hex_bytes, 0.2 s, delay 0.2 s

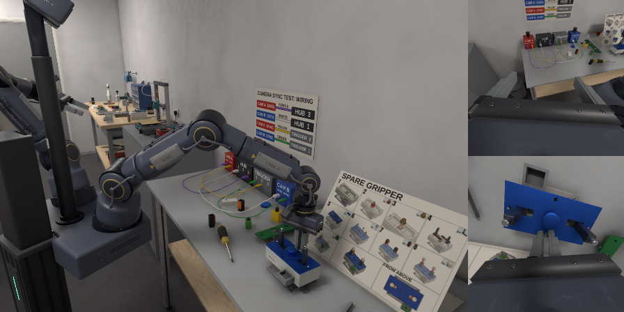R 205 547 802, -1 100 0, -75 0 66, 8. L -677 213 1357, 87 43 22, 22 5 -97, 110. Base. Camera 1497, 0 30 95, 100 0 0

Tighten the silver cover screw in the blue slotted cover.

8078077FF8137F8871FFF800800800800800800000800800800
